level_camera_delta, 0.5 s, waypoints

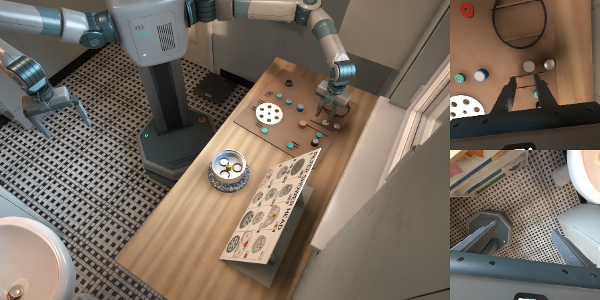R -566 837 643, 0 100 0, -94 0 -35, 128. L 422 1023 841, -1 100 0, 78 1 -63, 42. Base. Camera 1088, -1 84 55, 100 1 0

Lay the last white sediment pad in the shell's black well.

R500500500 L523514516499496499500 B500500500
